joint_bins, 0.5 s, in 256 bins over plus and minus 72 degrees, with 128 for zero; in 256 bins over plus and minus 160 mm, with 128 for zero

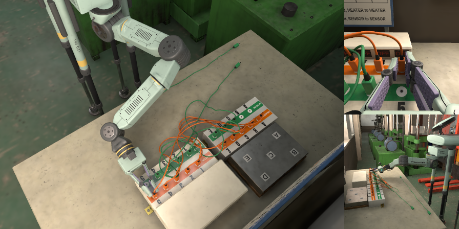R joints -19 104 113 108 -16 -80 66, 873 -239 86, 98 0 -21, 0 -100 0, 13. Torso joints 619. Base. Camera 1114 -344 1009, -41 32 -86, 60 80 1

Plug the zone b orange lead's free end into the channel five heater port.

127 129 127 129 129 127 128 1 128 128 128 128
